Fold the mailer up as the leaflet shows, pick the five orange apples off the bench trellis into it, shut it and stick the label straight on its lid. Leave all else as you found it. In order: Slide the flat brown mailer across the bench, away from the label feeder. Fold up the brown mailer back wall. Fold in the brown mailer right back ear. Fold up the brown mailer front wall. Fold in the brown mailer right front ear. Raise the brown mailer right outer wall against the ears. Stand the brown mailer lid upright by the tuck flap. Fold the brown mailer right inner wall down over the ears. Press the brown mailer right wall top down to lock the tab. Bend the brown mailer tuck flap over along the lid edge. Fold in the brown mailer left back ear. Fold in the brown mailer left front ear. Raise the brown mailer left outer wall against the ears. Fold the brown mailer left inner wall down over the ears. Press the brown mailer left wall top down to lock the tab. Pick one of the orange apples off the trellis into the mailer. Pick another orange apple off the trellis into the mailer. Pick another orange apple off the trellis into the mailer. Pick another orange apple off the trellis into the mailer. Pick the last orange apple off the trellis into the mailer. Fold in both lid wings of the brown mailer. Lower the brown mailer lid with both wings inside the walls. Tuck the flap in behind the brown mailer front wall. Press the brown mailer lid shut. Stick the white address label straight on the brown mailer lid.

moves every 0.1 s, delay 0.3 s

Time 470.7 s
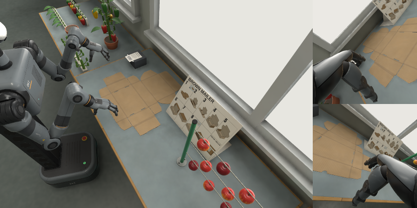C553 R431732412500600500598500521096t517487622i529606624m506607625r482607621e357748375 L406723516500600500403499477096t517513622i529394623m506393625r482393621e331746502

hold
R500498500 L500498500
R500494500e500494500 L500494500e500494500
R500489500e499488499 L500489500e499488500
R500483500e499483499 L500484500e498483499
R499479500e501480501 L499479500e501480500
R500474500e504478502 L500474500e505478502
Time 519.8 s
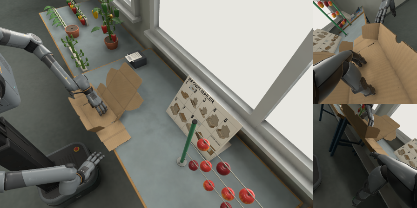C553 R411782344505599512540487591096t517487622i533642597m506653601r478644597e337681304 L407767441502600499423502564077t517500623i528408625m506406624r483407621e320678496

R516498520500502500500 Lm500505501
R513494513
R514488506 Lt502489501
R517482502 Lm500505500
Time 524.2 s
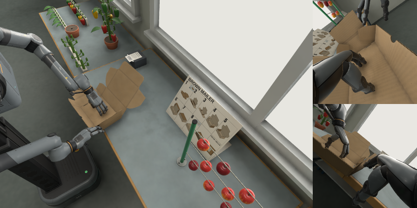C553 R413754384534587537559450563096t517487622i529602625m506606624r482607621e328675303 L408767441501600500423501564071t518494625i528408625m506405625r483407621e320678497

R499499501i500499500m500501500 L497506502t499505499
R497498501501501499500i500498501 L495510502499500500500
R497495503504503497500 L494512503t499504500
R497492506506504496500m500501500
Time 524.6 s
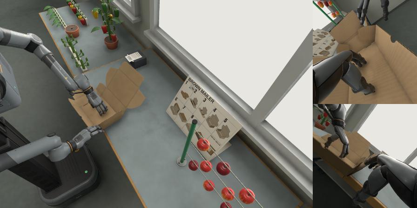C553 R413754384534586537559450563096t517487622i529608623m506606624r482607621e327675303 L408767441502600499423502564074t517497624i528408625m506407624r483407621e320678496

R498490507507505495500
R498489509507505495500m500502500 L495512504499499500500t501505499
R497490509507505495500
R497490509508505495500 Lt501505500
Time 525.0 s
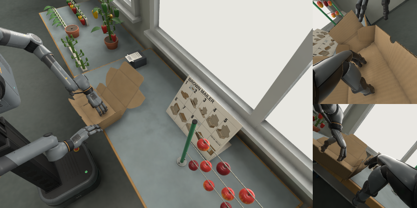C553 R412750385541581542560441554096t517487622i529606623m506606625r482607621e336672295 L407767440501600500423501564074t516498624i528408625m506408624r483407621e321678496

R496493510507507495500 Lt502505500
R495498512505511494500 Lt502506500m500500501
R494501514504514494500
R493501515504515494500 Lt503506500
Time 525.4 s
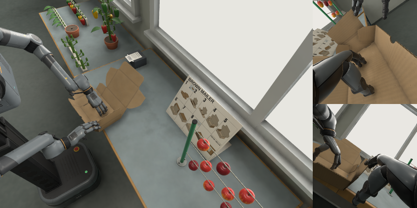C553 R410746389551573547560431542096t517487622i529606623m506607625r482607621e338673295 L407767440501600500423501564074t516498624i528408625m506407624r483407621e320679496

R493501515504514494500
R495502515503513494500 Lm500499501
R501501516501504497500 Lt503508499
R508499517500493501500
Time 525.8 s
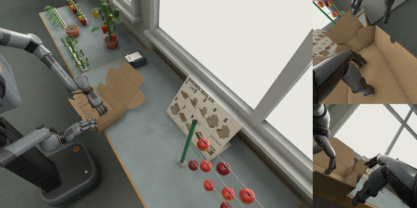C553 R408746394566564538560424523096t517487622i529606623m506607625r482607621e330680306 L407767440501600500423501564073t516497624i528408625m506408625r483407621e320679496

R513499517498488502500e519503492 Lm500498500
R514499517498486503500e520503491 Lt503508499
R510499515497486504500e516501492 Lt503507499
R507500513496487504500m500499500
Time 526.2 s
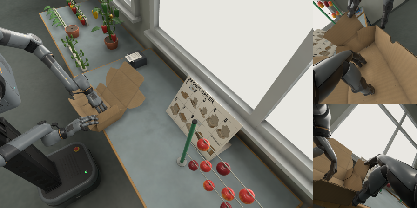C553 R410746401566563541558423525096t517487622i529606623m506608625r482607621e333683309 L407767440502600499423502564075t516499624i528408625m506408625r483407621e320679496

R505501512496487505500
R505501512496487505500
R504501510495487505500 Lt503505499
R503503509494488506500t501502501m500499500 Lt502504499
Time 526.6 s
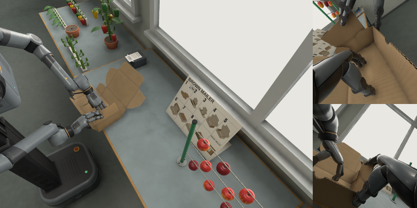C553 R413746406553569550556428541096t517486621i529606623m506608625r482607621e339683306 L407767440502600499423502564077t517501623i528408625m506407624r483407621e320679496

R502504510494488508500
R501505510494487509500e460510542 Lt502502500
R501507508493487510500m500496502 Lt502501500
R500509507492488511500m500494502e485511535 Lt501499501
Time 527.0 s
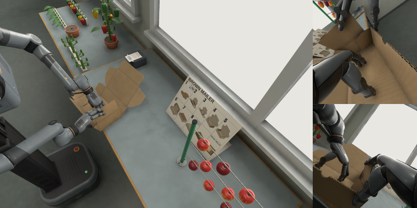C553 R413746409539576552554435554096t517487622i529606623m506610623r482607621e334684310 L407767441502600500423502563079t517503623i528408625m506407624r483407621e320679496

R501511508491489512500m500492503e500512524
R502513508490490513500m500488504e508512518 Lt501498501
R501515508491491512500t500499500m500485505e511510511 Lt502497501m500500502
Ri500497501m500482506 L497511503
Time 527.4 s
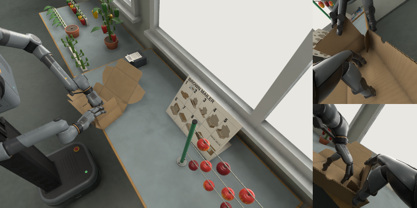C553 R414746411525583549552446565096t517488622i529608623m506616621r482607621e324688324 L407767441502600500423502563080t517503623i528408625m506406624r483407621e320679496

Rm500479506 Lt503496501
Ri500497501m500477506 Lm500500501
Rm500474506 Lt503496501
Rm500472506 Lt504495501
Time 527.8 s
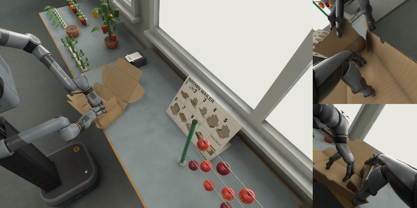C553 R414746411521586546553450568096t517487622i529606623m506618621r482607621e324688326 L407767441503600499423502563079t516502623i528408625m506406625r483407621e320679496

Rm500471506 Lm500501500
Rm500472504 Lt504494500
Ri500501500 Lm500502500
hold
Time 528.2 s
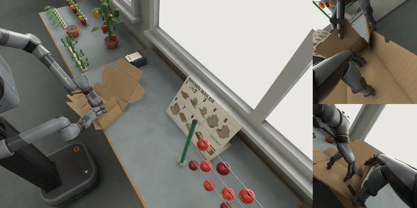C553 R413747412519587546553451570096t517487622i529604624m506607625r482607621e325689326 L407767441502600499423502564079t516502624i528408625m506406625r483407621e320679496

R498501501499499502500m500492501 L497511503t504492501
R498494497501502499500t499502501m500495501e498495489 L497511502m500503501
R498486497502503498500m500498500e497492484 Lt504491501
R497478498502502499500t500501500m500501499e496492486
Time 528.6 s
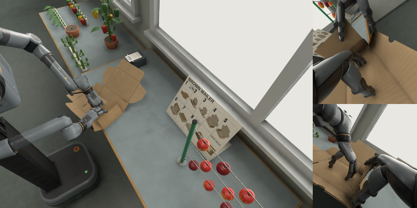C553 R414748412517588545552453571096t517486622i529606623m506595627r482607621e326689327 L407767441502600499423502564079t517502623i528408625m506406624r483407621e320678497

R495473500m500505499e495492489 Lt503490501m500503501
R496472502501499500500i500501500m500509499e496493490 Lt503489501
R498477495m500510498e500491483 L497511502t503489501
R500484484m500509498e505487471 Lt503488501m500504501
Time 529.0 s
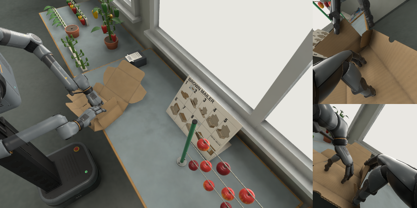C553 R413739411521586546554451568096t517487622i529605624m506594627r482607621e323686323 L407767441502600499423502564079t517502623i528408625m506406624r483407621e320678497

R502491471m500507498e511481459 Lm500505501
R503496460
R504500454m500502500 Lt503487502
R506503453499499500500 L497511502m500506501
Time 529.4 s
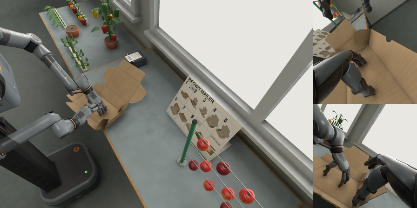C553 R412731404521586546554451568096t517488622i529605624m506605625r482607621e324680311 L407767441502600499423502564079t517502623i528408625m506406624r483407621e320678497

R510510458497497500500 Lt503486502
R515519464494494501500
R519527469491492502500 Lt503486501
R522531472490491502500 Lm500507501
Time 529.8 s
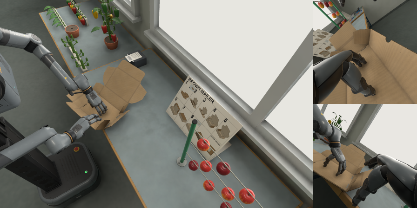C553 R414732384520587545552452570096t517487622i529605624m506607625r482607621e338663289 L407767441502600499423502564078t517501624i528408625m506406625r483407621e320678497

R523533474489491502500 Lt503485501
R523534474489491502500
R523534473489490502500
R524533471489490501500 Lt503485500m500508500
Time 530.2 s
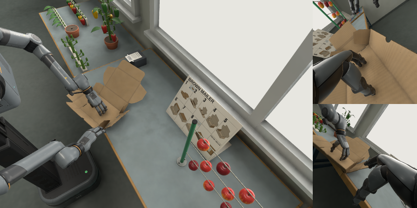C553 R422745371512593535543463582096t517487622i529605624m506607625r482607621e369650281 L407767441502600499423502564078t517501624i528408625m506406625r483407621e320678497

R522529474490492501500
R516524480491494501500
R509515488494496501500 Lt503485500
R504507495498498501500 Lt502485501
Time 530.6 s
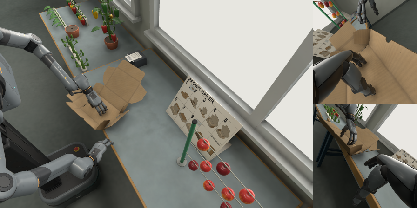C553 R431759358507597521532478592096t517488622i529605624m506607625r482607621e394644288 L407767441502600499423502564077t517500623i528408625m506407625r483407621e320678497

hold
hold
hold
hold
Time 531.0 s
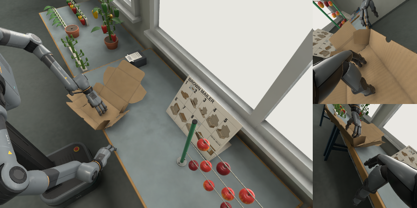C553 R434763355505598517528482594096t517488622i529605624m506607625r482607621e398644290 L407767441502600499423502564075t518498623i528408625m506407624r483407621e320678497

hold
R500501501 Lt501487501
hold
R501501501
Lt501488501
hold
Rt499489496i501510496m500512498r499511496
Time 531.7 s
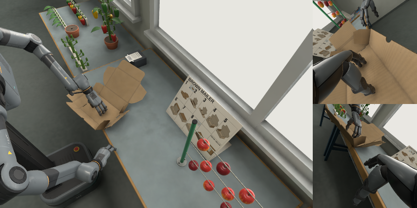C553 R433763355505598517528482594096t517488622i529605624m506607625r482607621e397644290 L407767441501600500423501564075t517498624i528408625m506408625r483407621e320678497

Rt500499500i501507497m500517495r498517493
Rt500501501i501507497m500517494r498516492
Ri501507496m500517492r498516491
Ri501507496m500516491r498515489 Lt500489500
Ri501507496m500515491r498514489
Ri501510494m500511493r499513488
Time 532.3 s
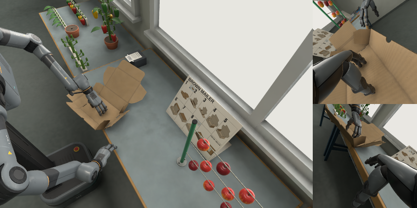C553 R433763355505598517528482594096t517485621i530612621m506624620r480623614e397644290 L407767441501600500423501564075t517498624i528408625m506408625r483407621e320678497

Ri501510493m500508495
Ri501509494m500506496 Lm500505501
Ri501508493m500505496
Ri501509492m500505496
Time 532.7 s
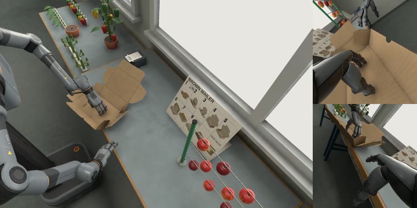C553 R433763355505598517528482594096t517487622i531623615m506642610r478642600e397644290 L407767441501600499423502563075t517499623i528408625m506408624r483407621e320679497

Rm500504497 Lt500489501
Rm500504497
Ri501506494m500503497
Lt500490501
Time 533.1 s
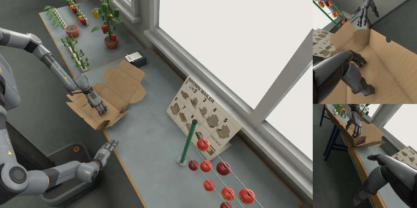C553 R433763355505598517528482594096t517487622i532632608m506649605r478644598e398644290 L407767441502600499423502563075t517499623i528408625m506408625r483407621e320679497

R503500505i501506494
R505499512i501506494 Lm500504500
R507498521501500500500i501505494
R508498527i501505494
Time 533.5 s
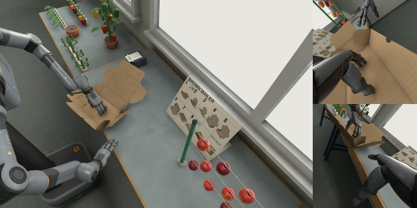C553 R433763355505598517528482594096t517487622i532636604m506653601r478644598e398645290 L407767441502600499423502563075t517499624i528408625m506408625r483407621e320679497

R509497530501499500500i501505494
R510496531
R508496530502500499500
R504495529503501499500 Lm500503501
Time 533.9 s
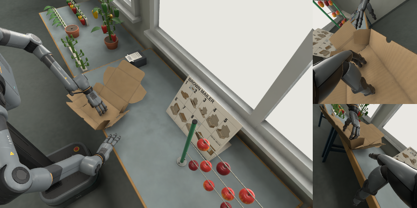C553 R436762366505598518528481594096t517487622i533641599m506653601r478644598e398649292 L407767441501600500423501563075t517499624i528408625m506408624r483407621e320679496

R497494528505503499500
R490493526508505497500 Lt500491500
R484493523511508496500
R482494522512510495500i500502497
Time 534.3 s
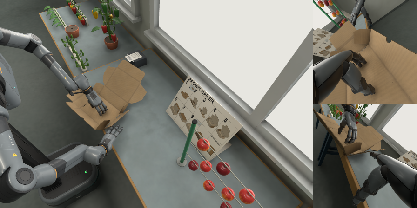C553 R438760379507597523529476593096t517487622i534645595m506653601r478644597e395657293 L407767441501600499423501563075t517499624i528408625m506408624r483407621e320679497

R484495518510510495500i501504494
R487497514508509496500i501504493
R492499510506506497500 Lm500503501
Ri501504493
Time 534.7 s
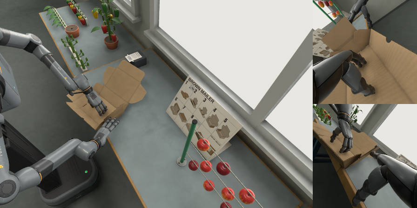C553 R430756388517592536539460583096t517487622i534645594m506653601r478644597e370673293 L407767441502600499423502563075t517499623i528408625m506408625r483407621e320679497

R501501502
Ri501504493 Lt499492501m500503500
Ri500502497m500496504r500496504
R499498502502502500500i496469529m500457523r503469522
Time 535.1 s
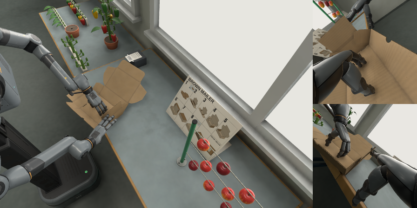C553 R428756391522589540542454578096t517487622i534647591m506653601r478644597e362677295 L407767441502600499423502563075t517499623i528408625m506408625r483407621e319679497

R496495504505505499500i493441538m500458522r503470521 Lm500502501
R494493505507506497500i495458530m500470514
R495492506507506497500i498482509m500487503r501486505 Lm500501501
R495493506507507498500i501506498
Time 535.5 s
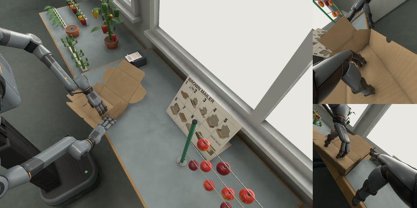C553 R427755391523587543545451575096t517487622i531622615m506620621r481621616e358678296 L407767441501600499422501563075t517499623i528408625m506408624r483407621e320679496

R495493505508507498500i501508497m500495501
R495493506508507497500i501506498r500498501
R494495507507508497500i500505498 Lt500492501
R493497508506510497500 Lm500501501
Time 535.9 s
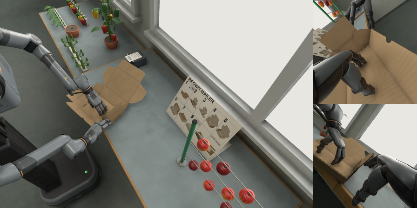C553 R425751394532581549549441564096t517487622i529604624m506608624r482608620e348680299 L407767441501600499422501563075t517499624i528408625m506408624r483407621e320679496

R492500509505512496500 Lt500493501
R492501510504514496500
R492502511503514496500i500502499
R493501511503511497500
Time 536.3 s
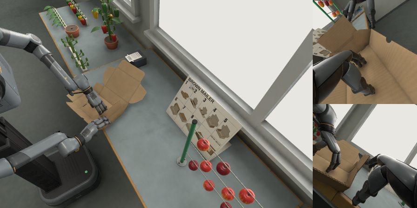C553 R422749397544574551555433550096t517487622i529606623m506607625r482607621e335683308 L407767441501600499422501563075t517499624i528408625m506408625r483407621e320679496

R496499512504507497500 Lm500500501
R501498514503501497500
R506496516502494497500i500505498
R508495517502489498500 Lt500494501
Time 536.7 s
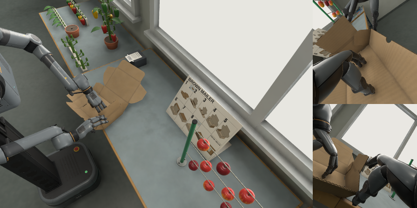C553 R419748401556568547558427536096t517487622i529604624m506607625r482607621e324686320 L407767441501600499422501563074t517498624i528408625m506408625r483407621e320679496

R509495517502487499500e536505480
R507497513501490499500i500504498e529503485 Lt500495500
R504499507e514501494
Rt501504502
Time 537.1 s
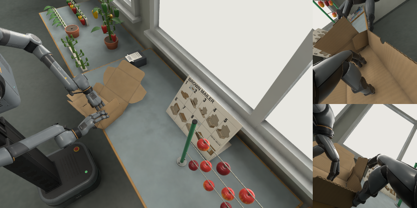C553 R421746408551565556551424541096t516485621i529606623m506607625r482607621e335688315 L407767441501600499422501563074t517498624i528408625m506408625r483407621e320679496

Rt501505502
Rt502506502 Lm500499501
hold
Rt502506502 Lt499495501m500499501
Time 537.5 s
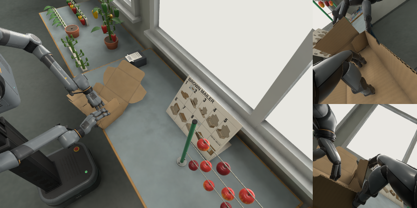C553 R421745409549565558549424543096t516484621i529605624m506607625r482607621e338688313 L407767441502600499422502563075t517499624i528408625m506408625r483407621e320679496

Rt502506502i501505498 Lm500499500
Lm500498500
Rt503506502
R502500504499498501500t503506502 Lt500496500
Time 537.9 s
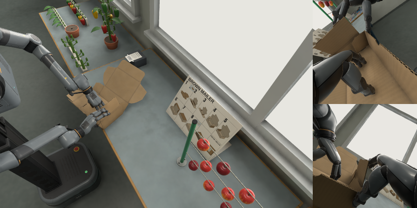C553 R421745409549565558549424543096t516485621i529606623m506607625r482607621e338688313 L407767441502600499422502563075t517499624i528408625m506408625r483407621e319679496

R503500508497494502500i500502499
R504500512496489503500t502506502
R505501514496487504500t502506502i500501499
R504502513495487504500
